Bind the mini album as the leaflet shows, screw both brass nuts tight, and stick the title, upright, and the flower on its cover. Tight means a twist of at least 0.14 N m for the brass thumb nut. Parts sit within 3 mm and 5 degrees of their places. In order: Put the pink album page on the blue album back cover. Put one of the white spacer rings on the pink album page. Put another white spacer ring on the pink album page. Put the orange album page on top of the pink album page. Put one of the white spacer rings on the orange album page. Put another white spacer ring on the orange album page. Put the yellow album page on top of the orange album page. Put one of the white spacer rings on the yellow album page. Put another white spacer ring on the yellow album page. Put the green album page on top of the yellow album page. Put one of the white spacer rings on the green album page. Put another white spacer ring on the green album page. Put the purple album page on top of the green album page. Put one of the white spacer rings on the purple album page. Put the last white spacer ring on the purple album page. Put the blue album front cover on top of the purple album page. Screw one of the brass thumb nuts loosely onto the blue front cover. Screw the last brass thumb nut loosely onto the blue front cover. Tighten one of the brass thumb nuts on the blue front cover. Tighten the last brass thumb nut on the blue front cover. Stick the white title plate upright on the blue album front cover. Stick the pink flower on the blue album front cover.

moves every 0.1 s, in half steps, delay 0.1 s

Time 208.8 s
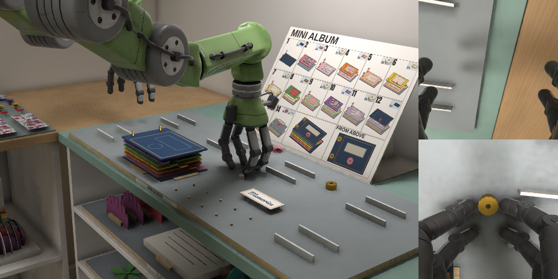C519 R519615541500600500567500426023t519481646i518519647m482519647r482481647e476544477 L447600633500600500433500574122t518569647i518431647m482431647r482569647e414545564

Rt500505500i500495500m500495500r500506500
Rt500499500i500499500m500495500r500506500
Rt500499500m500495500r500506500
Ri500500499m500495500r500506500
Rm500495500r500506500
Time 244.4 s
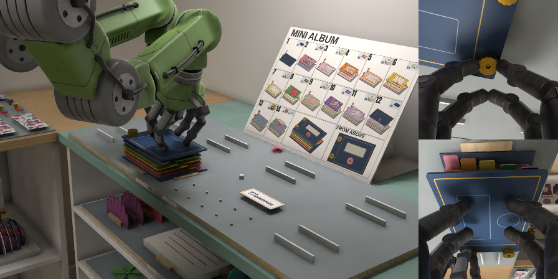C519 R480601543479593530418500443036t518474646i518526647m482526647r482474647e459554455 L475601573506600505435500576016t519515647i518483647m482494643r482507643e407550530

L506498482500612500500m500502499r500498499
Rt501501500 L502500482500612500500m500503499
Ri500501501 L498498482500614500500t500489496i500513495m500504498r500497498
L494498482500614500500i500515495m500505498r500495498
L490498484500614500500t500488495i500516494m500505497
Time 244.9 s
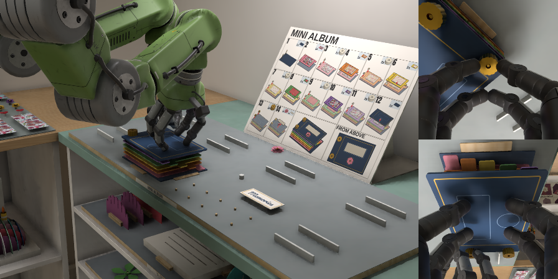C519 R480601542479593530418500443036t519474646i518526647m482526647r482474647e459554455 L476601569507600497533500594016t519516646i518484646m482494643r482507643e407553531

L488498486500614500500
L486498490500612500500t500489496i500515494m500505498
L484498492500606500500
L490498496500566500500
L496498498500526500500
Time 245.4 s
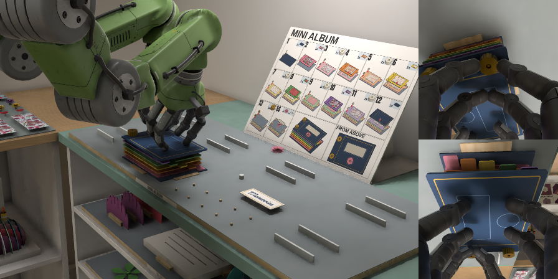C519 R480601542479593530418500443036t519474646i518526647m482526647r482474647e459554455 L473601566502600493597500525016t519516647i518484646m482494643r482507643e407554531

Li501514495m500504498r500497498
Lt500490496i501513495m500503499r500497499
Lt500493497i500509496m500502499r500498499
Lt500498499i500503499m500501500r500499500
Lt500501500i500499500m500499500r500501500
Lt500501500i500499500m500499500
Lt500502500i500499500m500498500r500502500
Ri500502500 L498500500t500502500i500498500m500497500r500502500
Lt500505500i500495500m500492501r500508501
Lt500505500i500494500m500488502r500511502
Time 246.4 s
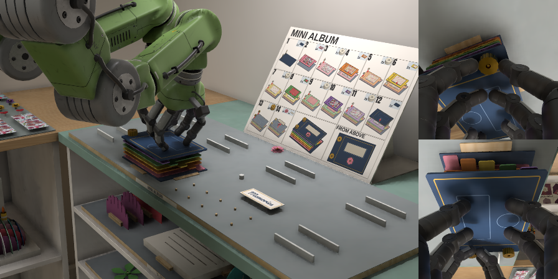C519 R480601542479593530418500443036t519474646i518526647m482526647r482474647e459554455 L473601566502600493598500521021t519518647i518481647m482492643r482509643e408554531

Li500496500m500488503r500511503
Ri500501501 Lm500491502r500508502
Rt499499500 Lr500505501
hold
hold
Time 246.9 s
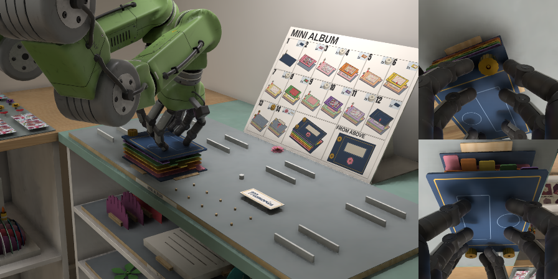C519 R480601543479593530418500443036t518474646i518526646m482526647r482474647e459554455 L473601566502600493598500521031t519523647i518476647m482478646r482522646e408554531

Lr500501501
Lm500499501
Rt501500500 Lm500499500r500501500
hold
L500498498502492500500
L506498500500456500500
L512498502500416500500
L512498508500394500500
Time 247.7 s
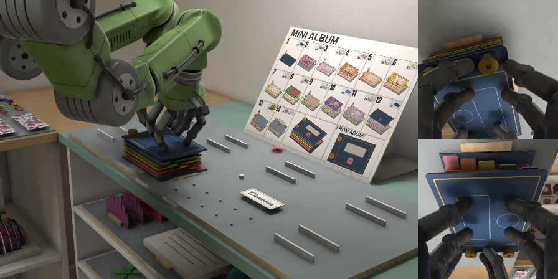C519 R480601542479593530418500443036t519474646i518526646m482526647r482474647e459554455 L474601566503600493591500541031t519523647i518476647m482477646r482523646e408554531

Re500500498 L510500510500390500500e500500500
L508500512500392500500
Rt499501500 L506498512500392500500
L502498514500390500500
L498500514500390500500
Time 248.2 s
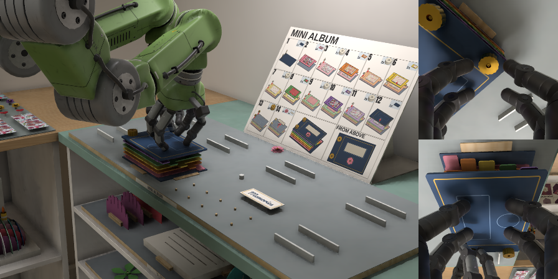C519 R480601543479593530418500443036t518474646i518526646m482526647r482474647e459554455 L476601570507600498515501599031t519523647i518476647m482477646r482524646e407553531

L494500514500392500500
Rt501499500 L494498514502392500500
Ri500502501 L490498512502392500500
L488498510500390500500
Re500500498 L486500506500390500500e500494500
